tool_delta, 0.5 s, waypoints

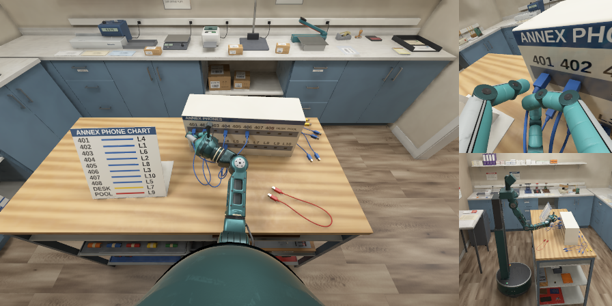R -149 531 541, -58 24 78, 66 70 27, 21, tips 0 -18 152, -9 -5 134, -23 13 151. Base. Head 0 50. Camera 688, 0 77 64, 100 0 0

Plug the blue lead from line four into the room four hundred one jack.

R502503493500500500499t500502500i500500500m500500501 B500500500
